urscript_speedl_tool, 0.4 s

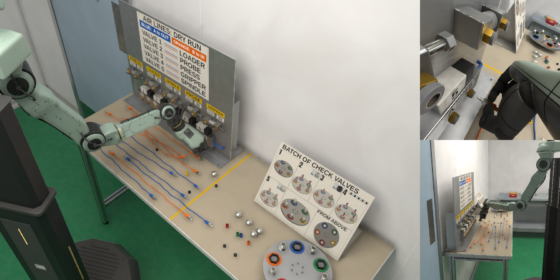R -54 1403 1378, 13 96 24, 78 5 -63, 0, tips 24 40 129, 25 66 131, 8 54 76, -13 52 67. Base. Camera 1464, 0 70 71, 100 0 0

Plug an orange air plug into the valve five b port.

speedl(in_tool([0.019, 0.002, 0.004, 0.04, 0.11, -0.13]), a=5)
rq_move(254)
set_thumb([0.000, 0.001, -0.002])
set_index([0.001, 0.000, 0.000])
set_middle([0.000, 0.000, 0.000])
set_ring([0.000, 0.000, 0.003])
set_base([0.000, 0.000, 0.000])
